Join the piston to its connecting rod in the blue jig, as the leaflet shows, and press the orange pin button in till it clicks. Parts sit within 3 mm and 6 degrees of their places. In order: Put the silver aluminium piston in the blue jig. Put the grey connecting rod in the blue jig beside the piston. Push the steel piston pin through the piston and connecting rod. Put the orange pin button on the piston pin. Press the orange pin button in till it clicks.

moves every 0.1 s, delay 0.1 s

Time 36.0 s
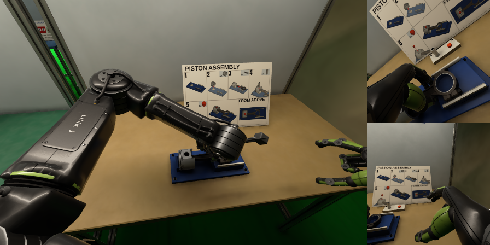C541 R592586304449567554534459584086t515496625i524597626m506597626r490540566l479539559e616600191 L525612329501600501515501401019t516471624i524437625m507437625r490457556l478458551e457546327 E518541

L499498499
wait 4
L499498499
hold
hold
L499499499t503480494i498511497
Lt501491498i499505499m500504499
Lt500501500i500499500m500499500
Lt500502500i500498500m500497500
Lt500504500i500496500m500496500
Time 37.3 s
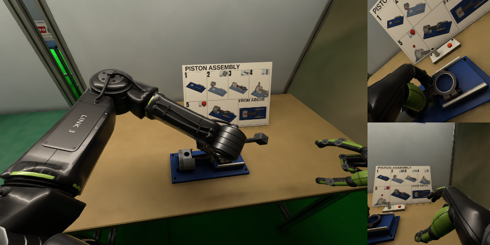C541 R592586304449567554534458584086t515496625i524597626m506597626r490540566l479539559e616600191 L526612329501600501515501401022t515472624i524435626m507436625r490457556l478458551e458546327 E518541

Lt500509500i500490500m500489500r500501502l500501501
Lm500491500r500502506l501502505
Lt500505500r500501505l501501504
Li500499500r500501503l500500504
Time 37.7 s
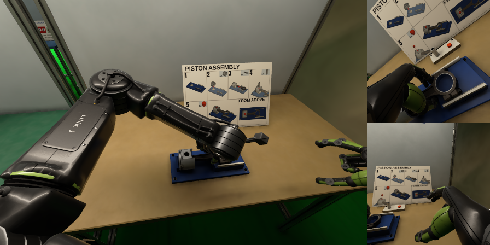C541 R592586304449567554534458584086t515496625i524597626m506597626r490540566l479539559e616600191 L526612329501600501515501401039t515480624i524426626m507426625r490459560l478460554e458546327 E518541

Lr500500502l500501504
Lr500500502l501501504
L498494499r500500502
L498486500t500499500r500500502
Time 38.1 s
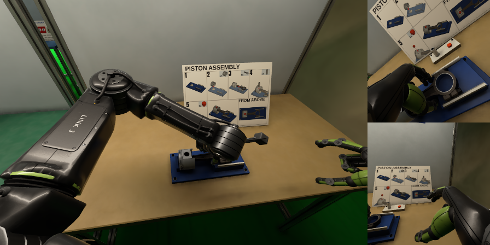C541 R592586304449567554534458584086t515496625i524597626m506597626r490540566l479539559e616600191 L526612329501600501515501401040t515481624i524426626m507425625r490459563l479461558e457546327 E518541

L500477505r500500502l500500501
L503470514e497482497
L509475531r500501501e499484497
L514486549499501500500r500501501
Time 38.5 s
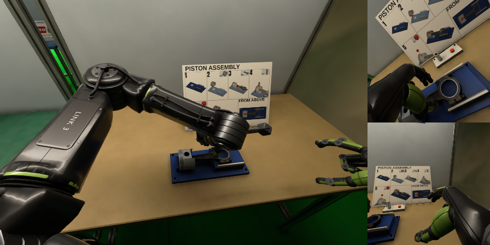C541 R593586304449567554534458584086t515496625i524597626m506597626r490540566l479539559e616600191 L527602334501600501515501401040t515480624i524426626m507425625r490459565l479461560e456539326 E518541

L516496558
L516501559500501501500
L513503549
L509503534e513505499
